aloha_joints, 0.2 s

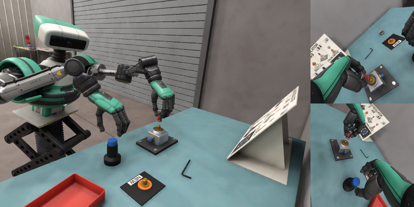R joints 88 68 -53 108 77 -78 22, 563 -278 123, 0 0 -100, 97 26 0, 49, tips 15 15 124, 21 79 126, 4 79 126, -13 79 122, -28 81 110. L joints 104 -2 -65 52 60 -75 22, 676 -99 133, 0 0 -100, -88 47 0, 15, tips 15 -30 124, 21 -59 125, 4 -60 126, -12 -53 122, -28 -55 109. Torso joints 155. Camera 849 -761 399, -27 91 -31, 95 31 7
[1.819, -0.028, -1.135, 0.902, 1.050, -1.310, 0.387, 0.15, 0.015, -0.030, 0.124, 0.021, -0.059, 0.125, 0.004, -0.060, 0.126, -0.012, -0.053, 0.122, -0.028, -0.055, 0.109, 1.532, 1.192, -0.932, 1.888, 1.346, -1.359, 0.381, 0.51, 0.015, 0.015, 0.124, 0.021, 0.079, 0.126, 0.004, 0.079, 0.126, -0.013, 0.079, 0.122, -0.028, 0.081, 0.110, 0.155]

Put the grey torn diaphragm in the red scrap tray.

[1.814, -0.008, -1.131, 0.925, 1.051, -1.316, 0.386, 0.00, 0.015, -0.039, 0.122, 0.021, -0.055, 0.123, 0.005, -0.055, 0.124, -0.012, -0.053, 0.122, -0.028, -0.055, 0.109, 1.532, 1.192, -0.932, 1.888, 1.345, -1.359, 0.381, 0.51, 0.015, 0.015, 0.124, 0.021, 0.079, 0.126, 0.004, 0.078, 0.126, -0.013, 0.079, 0.122, -0.028, 0.081, 0.109, 0.155]
